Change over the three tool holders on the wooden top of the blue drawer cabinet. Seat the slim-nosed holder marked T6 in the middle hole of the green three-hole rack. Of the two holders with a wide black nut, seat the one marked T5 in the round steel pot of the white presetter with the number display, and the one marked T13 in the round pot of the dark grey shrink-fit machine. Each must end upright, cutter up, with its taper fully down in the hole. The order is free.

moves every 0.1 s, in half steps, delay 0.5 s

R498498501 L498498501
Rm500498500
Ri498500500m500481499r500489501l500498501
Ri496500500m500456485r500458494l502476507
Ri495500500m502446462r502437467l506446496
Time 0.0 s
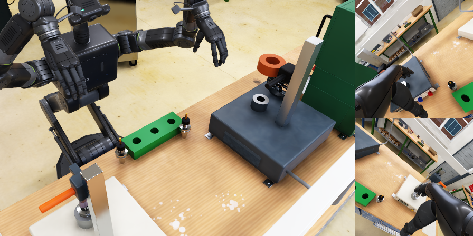C543 R430644439500600499565499424096t515488623i521606624m504606625r487607622l472604602e359652455 L535653500501600500434501575096t515512623i521394624m504394625r487393622l472396602e517667565

Rm502461457r503451448l507440468
Ri498500500m502484471l505464455
Rl501490466
Rm500499494l500501485
Rm500500495r500500498l500501496
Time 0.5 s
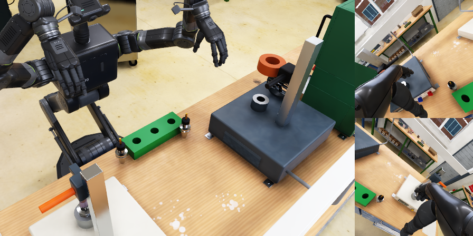C543 R430644439500600499565500424080t515488623i517606624m504559607r488560612l474574609e359652455 L535653500501600500434501575096t515512623i521394624m504394625r487393622l472396602e517667565

Rr500501496l500501497 Lm500502500
Rr500501496 Li498500500m500519499r500511501l500502501
Rr500500498 Li496500500m500544485r500542494l502524507
Rr500500499 Li495500500m502554462r502563467l506554496
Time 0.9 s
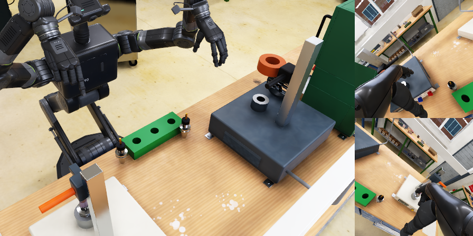C543 R430644439500600499565499424072t515488623i515605624m506543578r490539570l478538562e359652455 L535653500501600500434501575096t515512623i521394624m504394625r487393622l472396602e517667565

Lm502539457r503549448l507560468
Li498500500m502516471r502521458l505536455
Ll501510466
Lm500501494l500499485
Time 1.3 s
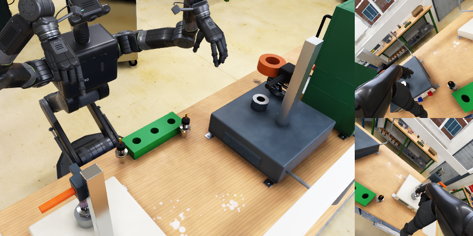C543 R430644439500600499565500424072t515488623i515606624m506544574r490540566l478539559e359652455 L535653500501600500434501575091t515512623i519395624m504418622r487412622l472404606e517667565

Lm500500495r500500498l500499496
R498500501500502497500 L496502501498500501500r500500498l500499497
R499506496500504494500 L490508495495502504500r500499497
R497516484502506490500t500503501i500497501e475510496 L480520486492502509500t500497501i500503501r500499497e511514509
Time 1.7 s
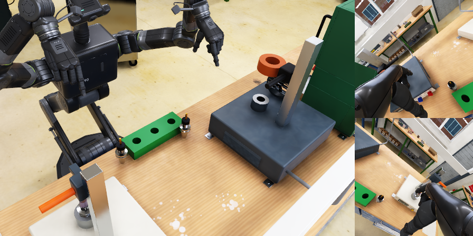C543 R430644439500600499565500424072t515488623i515606624m506544574r490540566l478539559e359652455 L535653500501600500434501575072t515512623i515395624m506456579r490461571l479462566e517667565

R495526470504512486500t500509502i500492502m500500498r500501498l501500499e459514496 L465534475490504516500t500490503i500510503m500500498r500500497l501500498e516520518
R492534457506516479500t500502501i500498501m501500500r500501500l501500500e451528490 L453550464486506523500t500498500i500501500m501500500r500500499l501500500e520528523
R491542447506520473500t500501500i499500500m500500501r500500501e453542483 L442562452481508527500t500499500i500501500m500500501e524536524
R493548440508522469500i500501500m500500501l500500501 L437570446480506531500t500499500i500501500m500500501e521548518
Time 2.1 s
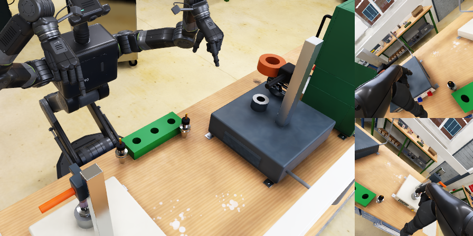C543 R431645439502600499565499424072t515488623i515606624m506543574r490540566l478539559e358653455 L534654500500600499434501575072t515512623i515394624m506456574r490460568l478461560e518668565

R494548439508524469500 L436576445480506531500t500499500i500501500e519562507
R493548440508524469500t500504501i500496501r500500499 L436576445480508531500t500496501i500504501
R491548444506522471500t500509502i500492502m500500498r500500498l500500498 L437574449480508531500t500499500i500501500
R492548448505522469500t500502500i500499500m499500500r499500500l500500499 L437570449478508533500t500499500i500502500
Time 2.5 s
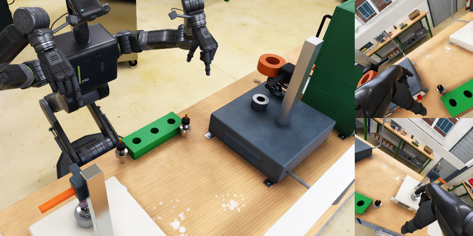C543 R430652431514599502556493417066t515492624i515602625m507543574r490540566l479539559e349658453 L525663492487599490437499578065t515507624i515399625m507457574r490460566l479461559e521673569

R494550447505522469500t500508501i500494501m500500499r500500499 L437568449478508533500t500492501i500508501m500500499r500500499l500500499
R494550447508524469500t500498499i500502499m500500501r500500501l500500501 L438568448480508531500t500498500i500502500m499500500r500500501l500500501
R495550446508524469500t500504501i500495501 L435572448480508531500t500494501i500506501m500500499r500499500l500500501
R495550446506524471500t500515501i500485501m500500498r500501498l500500498 L433576447480508531500t500483501i500517501m500500497r500499498l500500498
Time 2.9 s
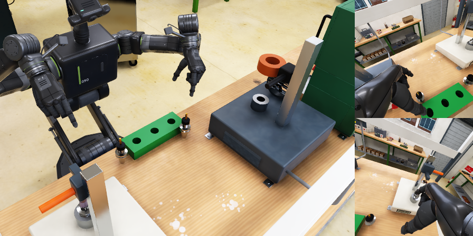C543 R430661418535594503540488409059t515496625i515597626m506544574r490540565l479539559e340669450 L512678480466592478441497581060t515504625i515402626m506456574r490460566l479461559e524687569

R494550447506522471500t500499500i500501500m500500501r500500501l501500500 L434576449478506530500t500499499i500501499m500500501r500500499l501500500
R495550449506522471500t500506500i500495500m500500499r500500499l501500499 L434572449478506530500i500496498r500501501
R496552447508522469500t500491498i500509498m500500501r500500501l500500502 L431570449480508531500t500504499i500496499m500500502r500500501l500500501e470584484
R496552447508524469500t500496498i500504498m500500501l500500501 L434566452481508530500t500487500i500513500m500500497r500500498l500500498
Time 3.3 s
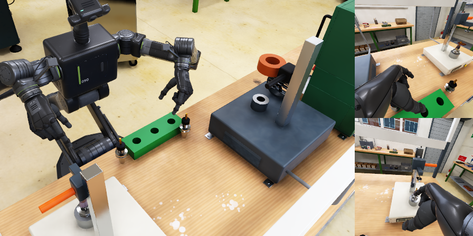C543 R429671407554584500522486404055t515499625i515595626m506543574r490540566l478539559e333679449 L499692469446578469446497584053t515500625i515407626m506456574r490460566l479461560e524703567

R495550446506524471500t500496498i500503498r500500501 L446560457483506526500t500499500i499500500m501500500r500499500l500500501
R495550449506524471500t500501499i500498499 L460548466486504520500t500503499i500495499m500500501r500500501l500500501
R496550450506522471500t500511501i500490501m500500498r500500499l500500499 L474530480489502512500
R497546454506520471500t500519500i501483500m500500497r500500497l500500497 L486516491495500507500i500498500
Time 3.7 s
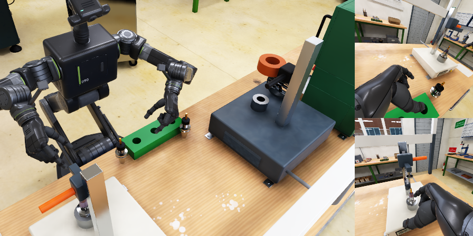C543 R429681395570572495505488401046t515506626i515589627m506544573r490540565l479539559e327686450 L485707458430560462452498587049t515497625i515411625m506457574r490460566l479461559e519721563

R500540457504518475500t499500500i500501500m500500501r500500501l500500501 L495504497497500503500
R501528467504516480500i500507499m500500502r500500501l500500501 L498500501
R501518480502510487500t500490500
R501508492502506493500
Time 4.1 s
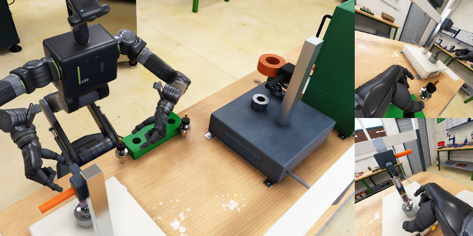C543 R428691384581557486487494401047t515505624i515589625m506543574r490540566l479539559e325692451 L476716450421546460455500589046t515495624i515411625m506457574r490460566l479461560e513732561

hold
hold
hold
R500496503
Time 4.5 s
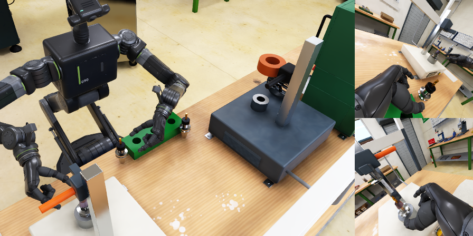C543 R428698376587545479476500403045t515506625i515589625m506543574r490540566l478539559e325695450 L475717449420544459455500589047t515496624i515411626m506457574r490460566l479461560e512733561

hold
R500494503 L501496504
R500492506 L501494504
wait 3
L492500499t499499500
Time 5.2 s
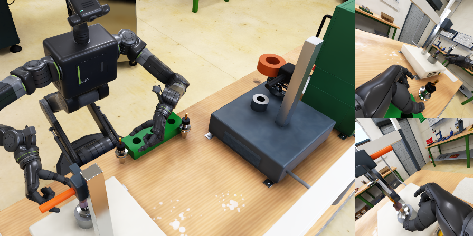C543 R428698375587544478475501403047t515504625i515589625m506543574r490540566l478539559e326695450 L475717449420544459455500589047t515496624i515411626m506457574r490460566l479461560e512733561

L483504496t499497500i500502500
L470510487t500495500i500503500
L460514482t501485500i501513500m500500497r500500498l500500498
L452514478t500496500i500503500m501500500r500501500l501500500
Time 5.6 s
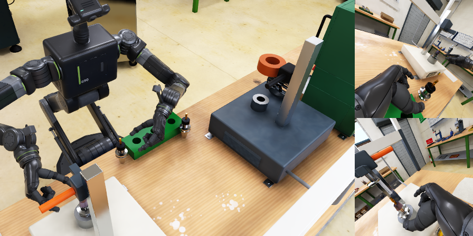C543 R428698376587544478475501403047t515504625i515589625m506543574r490540566l478539559e325695450 L475717450420544459455500589047t515496624i515411626m506457574r490460566l479461560e513733561

L454512481t500497500i500504500m500500501r500500501
L466506485t500495500i500507499m500500501r500499500l501500500
L478502490t501486499i501515498m500500497r500500497l500500498
L488500495t500498500i500502500m500499500r499500500l499500500
